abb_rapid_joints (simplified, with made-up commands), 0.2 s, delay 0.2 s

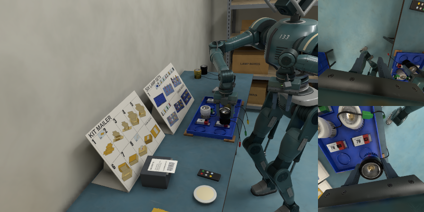R joints 83 -4 -97 73 -95 82 24, 439 96 921, 0 0 -100, -81 59 0, 58. L joints 69 85 -56 132 -83 101 92, 310 335 1058, 0 0 -100, 70 -71 0, 39. Torso joints 439. Base. Camera 968 1135 1605, -16 -87 -47, -97 23 -10
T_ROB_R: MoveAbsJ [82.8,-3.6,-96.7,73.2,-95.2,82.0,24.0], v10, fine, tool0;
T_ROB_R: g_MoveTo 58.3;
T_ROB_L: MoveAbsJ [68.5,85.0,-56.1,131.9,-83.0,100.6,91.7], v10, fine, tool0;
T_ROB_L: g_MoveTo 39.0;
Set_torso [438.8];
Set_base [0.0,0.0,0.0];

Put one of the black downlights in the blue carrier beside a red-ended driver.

T_ROB_R: MoveAbsJ [79.9,-3.1,-98.6,69.6,-96.9,78.9,20.5], v100, fine, tool0;
T_ROB_R: g_MoveTo 53.5;
Set_base [0.2,0.0,0.0];
